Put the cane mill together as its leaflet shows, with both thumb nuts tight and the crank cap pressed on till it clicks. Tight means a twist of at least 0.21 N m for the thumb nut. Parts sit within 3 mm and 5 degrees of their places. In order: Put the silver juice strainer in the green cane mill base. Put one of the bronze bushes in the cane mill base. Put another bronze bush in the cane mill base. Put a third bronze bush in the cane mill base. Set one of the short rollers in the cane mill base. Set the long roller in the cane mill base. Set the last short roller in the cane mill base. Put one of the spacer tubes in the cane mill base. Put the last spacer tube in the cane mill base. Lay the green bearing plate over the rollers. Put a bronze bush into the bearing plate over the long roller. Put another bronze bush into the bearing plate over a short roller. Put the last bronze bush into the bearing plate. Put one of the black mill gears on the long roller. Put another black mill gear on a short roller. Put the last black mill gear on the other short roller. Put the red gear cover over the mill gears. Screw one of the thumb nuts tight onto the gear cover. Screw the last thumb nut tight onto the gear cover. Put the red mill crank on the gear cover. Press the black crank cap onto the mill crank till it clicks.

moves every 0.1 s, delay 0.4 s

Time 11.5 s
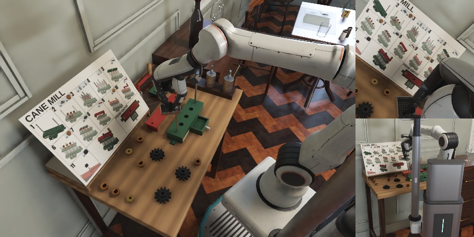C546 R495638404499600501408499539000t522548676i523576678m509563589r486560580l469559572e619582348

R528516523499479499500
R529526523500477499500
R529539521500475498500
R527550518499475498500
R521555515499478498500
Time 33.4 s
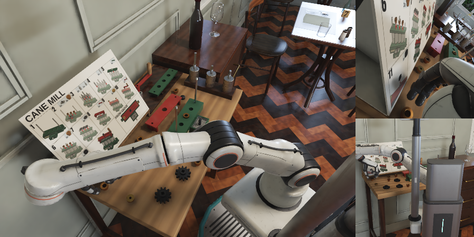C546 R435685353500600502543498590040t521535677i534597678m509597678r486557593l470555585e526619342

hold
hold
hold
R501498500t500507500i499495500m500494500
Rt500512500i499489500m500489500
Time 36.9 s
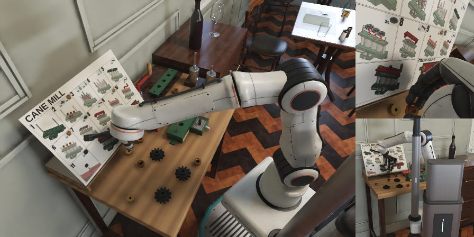C546 R457673390498600502475498597017t522549675i534586677m508588677r486561579l469559572e568585358

R525492532501482501500
R523493528501483501500
R523495525501484501500t501521493
R525497519501486501500
R526499515501486500500t501520493i498491497m500489495
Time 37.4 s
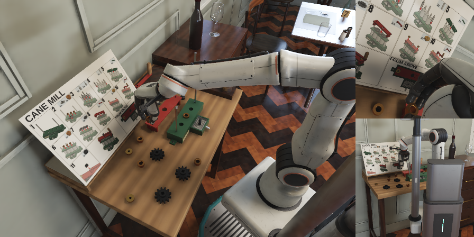C546 R473667415497600501433497574017t521548676i534586677m509588677r486561579l469559572e594579360

R528501511501486500500t501519494m500489496
R533506504500485500500
R538511497500485500500
R536515491500487500500
R531519488500490500500m499490496
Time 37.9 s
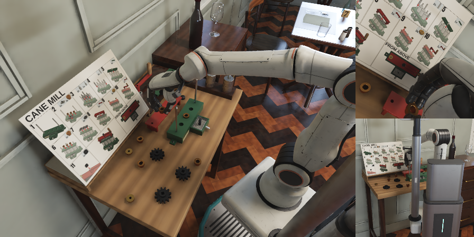C546 R486666425496600502414496551017t521548676i534586677m509588677r486561579l469559572e602580356

R521520490499493499500
R510518495
R503512498
hold
hold
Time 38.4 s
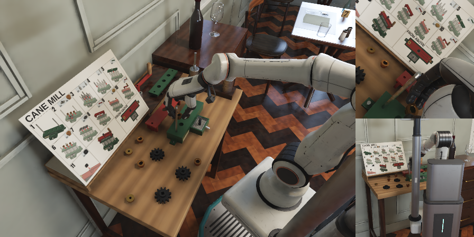C546 R504674422495600503405494530018t521548676i534586677m509588677r486561579l469559572e610581347

hold
hold
hold
hold
R500500500
hold
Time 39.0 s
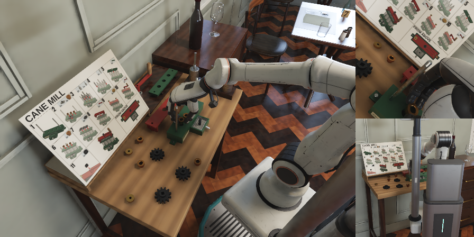C546 R505678421496600501404496529017t521548676i534586677m508588677r486561579l469559572e609581347

Rt502518494i498492497
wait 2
R500503499502500499500t501519493i498491497m500489495
R500506497503500498500t501521493i498490497
R501506498
R501504500501500500500t501523492i498488496m500488494
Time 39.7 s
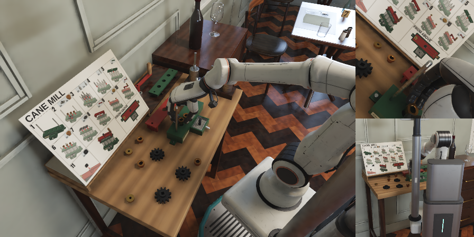C546 R505678421496600501404496529018t522548676i533587677m508587677r486561579l469559572e609581348

R501503500
Rm500488495
Rt501524491
Rt501525491m499487495
Rt501519494i499491497m499490496
